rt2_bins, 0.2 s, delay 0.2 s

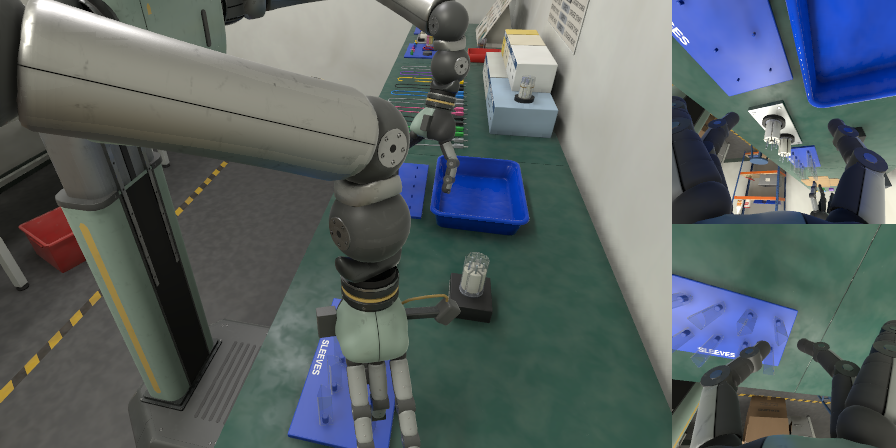R 514 -365 102, 4 -10 -99, 37 -92 11, 31, tips 0 -25 145, 23 103 129, 0 23 146, -23 103 129. L 529 164 105, -15 -34 -93, 92 -39 0, 105, tips 0 62 145, 23 -102 129, 0 -61 147, -23 -102 129. Base. Camera 560 -671 568, -21 79 -58, 97 24 -3

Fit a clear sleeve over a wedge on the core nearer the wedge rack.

0 128 128 121 128 128 128 194 128 128 128 128 128 128 128 128 128 128 128 128 128 128 128 128 128 128 41 128 128 128 128 128 128 128 128 128 128 128 128 128 128 128
